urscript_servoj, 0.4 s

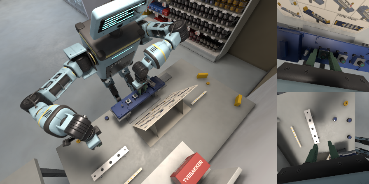R joints 124 66 -85 95 -86 102 -60, 498 -426 243, 0 0 -100, -100 1 0, 33. L joints 137 7 -107 108 -74 71 95, 382 -31 169, 1 1 -100, 0 -100 -1, 37. Torso joints 407. Base. Camera 773 -331 887, -46 32 -83, 64 76 -7
servoj([2.1712, 1.1604, -1.4764, 1.6559, -1.4974, 1.7834, -1.0522]) # right
rq_move(177) # right
servoj([2.3989, 0.1149, -1.8641, 1.8798, -1.2942, 1.2442, 1.6619]) # left
rq_move(169) # left
set_torso([0.407])
set_base([0.000, 0.000, 0.0000])

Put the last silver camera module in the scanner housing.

servoj([2.1672, 1.1426, -1.4748, 1.6286, -1.5073, 1.7746, -1.0632]) # right
rq_move(186) # right
servoj([2.4091, 0.1189, -1.8514, 1.8779, -1.2795, 1.2562, 1.6558]) # left
rq_move(154) # left
set_base([0.000, 0.000, -0.0002])
